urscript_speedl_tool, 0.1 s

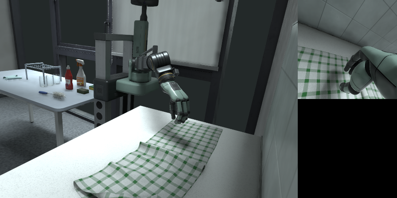R 129 290 696, 3 100 -6, 54 -7 -84, 31, tips 15 24 124, 21 70 125, 4 70 125, -12 70 122. Camera 1292, 2 30 95, 100 -7 0

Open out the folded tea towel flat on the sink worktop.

speedl(in_tool([0.209, -0.026, 0.045, 0.12, 0.01, -0.55]), a=5)
rq_move(160)
set_thumb([0.000, 0.000, 0.000])
set_index([0.000, 0.012, 0.000])
set_middle([0.003, 0.014, 0.000])
set_ring([0.000, 0.000, 0.000])
